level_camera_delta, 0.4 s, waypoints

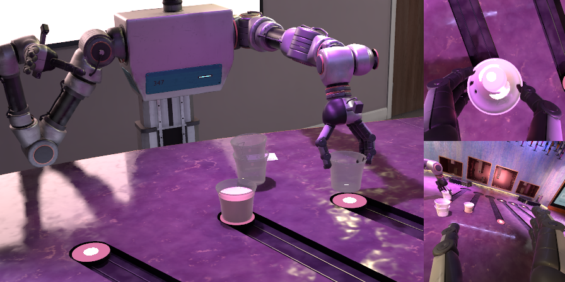R -442 373 1728, 54 7 -84, -78 -33 -53, 126, tips 0 -75 145, 23 74 147, 0 74 147, -23 74 147. L 296 569 1449, 8 92 -37, -97 -1 -23, 79, tips 0 51 145, 23 -42 147, 0 -46 146, -23 -41 147. Camera 673, -2 33 94, 100 5 0

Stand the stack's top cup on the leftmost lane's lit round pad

R500500500500500500500 L508534494499499499486t500493500i500503500m500504500r500505500
